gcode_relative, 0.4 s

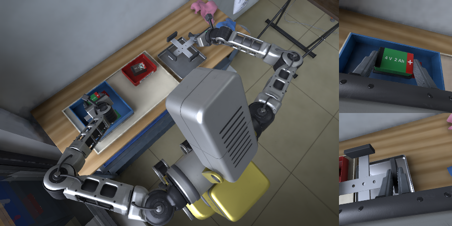R 550 -406 941, 72 6 -69, 8 -100 0, 11. L 594 199 878, 78 7 -62, 8 -100 -1, 76. Base. Camera 112 178 1746, 22 -25 -94, -63 -78 6

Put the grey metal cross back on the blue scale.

T1 G91 G1 X0.0 Y0.0 Z0.0 A0.0 B0.0 C0.0 S0.0
T2 G91 G1 X-0.3 Y-0.1 Z-0.7 A0.0 B0.0 C0.0 S97.7
